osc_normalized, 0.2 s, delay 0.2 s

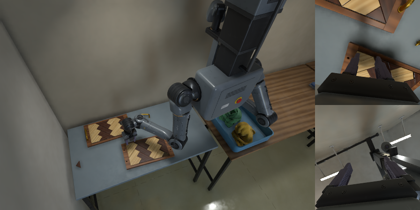R 210 -232 543, 17 13 98, -8 99 -12, 94. L 223 477 55, 0 0 -100, 2 -100 0, 46. Camera -503 705 1305, 57 -34 -75, -48 -88 4

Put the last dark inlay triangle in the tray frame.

[0.000, 0.000, 0.000, 0.000, 0.000, 0.000, -1.00, -0.072, 0.247, 0.008, -0.003, -0.001, -0.009, 0.02]
